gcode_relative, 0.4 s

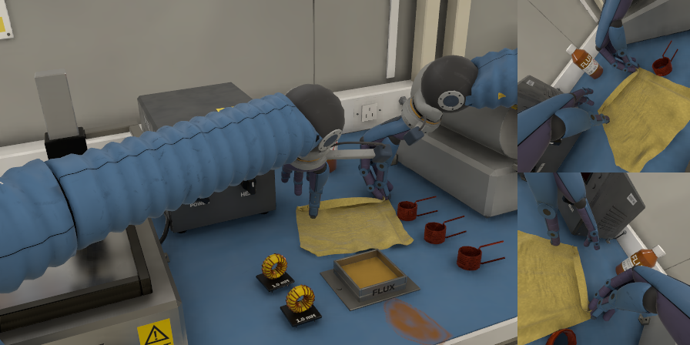R 855 -184 20, 1 0 -100, 91 42 1, 0, tips 12 35 143, 24 41 142, 6 45 143, -11 42 138. L 800 -19 27, -1 1 -100, -95 31 1, 64, tips 22 -74 136, 27 -160 111, 4 -147 132, -18 -163 113. Camera 144 291 463, 86 -29 -43, -35 -94 -5

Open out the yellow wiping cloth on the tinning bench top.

T1 G91 G1 X0.0 Y0.0 Z0.0 A0.0 B0.0 C0.0 S0.4
T2 G91 G1 X-6.2 Y0.0 Z7.0 A0.0 B0.0 C0.0 S68.8
T2 M100 (thumb) -0.2 4.4 2.5
T2 M100 (middle) 0.0 -5.3 -1.4
